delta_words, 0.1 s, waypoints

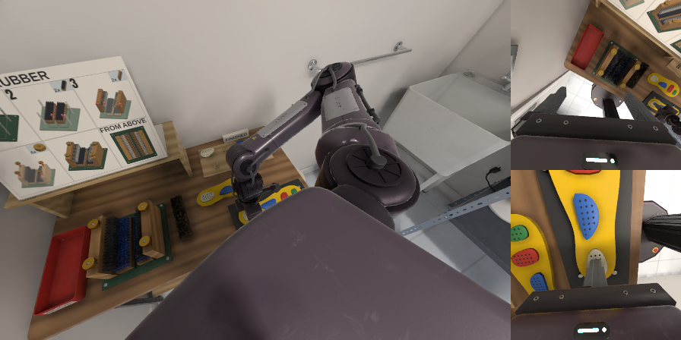R -19 610 240, 0 100 1, 37 1 -93, 0. L -506 227 61, 0 100 0, 66 0 75, 110. Base. Head -49 54. Camera 1448, 0 81 58, 100 0 0

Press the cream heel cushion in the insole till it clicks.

R down 7 tipright 1 L left 1 away 1 B500500500 E502499
